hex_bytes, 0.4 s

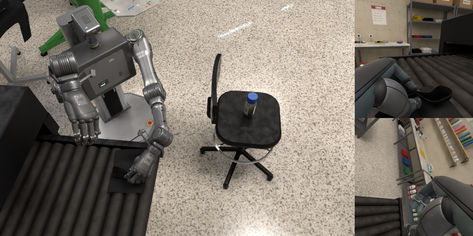R -367 815 506, -24 90 -36, 69 -10 -71, 35, tips 17 29 148, 25 83 149, 4 83 149, -15 84 145, -32 86 130. L -311 1223 529, -66 73 -16, 12 32 94, 0, tips 18 -47 147, 25 -64 149, 5 -63 148, -15 -59 144, -32 -60 130. Camera 2145, -5 82 57, 100 7 0

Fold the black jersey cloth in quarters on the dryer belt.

800800800800800800AFC8008008008008008008008008008008008008008008007F47D28078127F2823FF5800800800800800800800800800800800800800800800
